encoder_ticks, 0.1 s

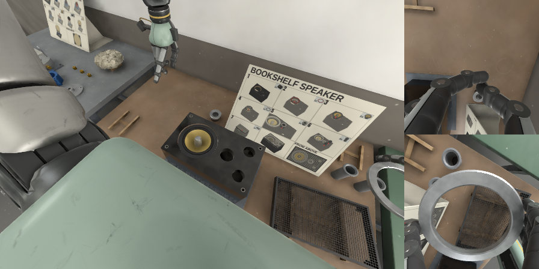R joints 143 61 -132 121 -83 22 -72, 435 -353 207, 1 0 -100, -83 -56 -1, 126, tips 0 -83 141, 23 77 144, 0 80 143, -23 78 144. L joints -24 134 23 104 -70 36 -50, 485 407 253, -1 0 -100, 100 1 -1, 28, tips 0 16 146, 23 13 137, 0 -29 147, -23 -103 128. Torso joints 655. Base. Camera 112 36 586, 45 28 -85, 52 -85 0
3675,2742,546,3420,1100,2304,1230,126,0,-83,141,23,77,144,0,80,143,-23,78,144,1777,3577,2309,3236,1246,2460,1479,28,0,16,146,23,13,137,0,-29,147,-23,-103,128,655,0,0,2048

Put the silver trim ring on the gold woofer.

3703,2732,551,3494,1116,2330,1312,126,0,-74,145,23,75,145,0,72,146,-23,75,145,1777,3577,2309,3235,1246,2460,1478,27,0,15,146,23,14,136,0,-30,147,-23,-103,129,654,0,0,2048
